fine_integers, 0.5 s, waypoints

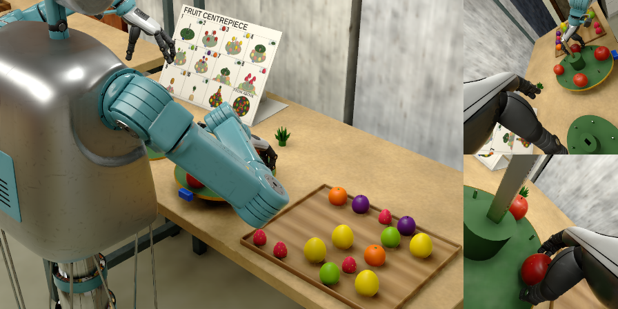R 444 -154 938, 0 0 -100, 99 -14 0, 69, tips 15 5 124, 21 89 126, 4 88 125. L 459 240 1142, 0 0 -100, -53 85 0, 96, tips 15 12 123, 21 -106 124, 4 -106 125. Base. Camera -697 -1176 1897, 62 60 -51, 69 -73 -2
44398,-15370,93797,-23665,-20634,42,6855,1497,499,12446,2108,8864,12561,418,8844,12530,45881,24025,114227,-8715,30144,-44,9600,1514,1194,12311,2119,-10564,12425,408,-10617,12530,0,0,0

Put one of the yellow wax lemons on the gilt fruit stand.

44807,-17499,98768,-23666,-20634,41,6642,1501,656,12448,2108,8761,12561,418,8738,12530,45871,24000,114207,-8715,30145,-44,9600,1514,1194,12311,2121,-10562,12425,408,-10615,12531,-2,6,0
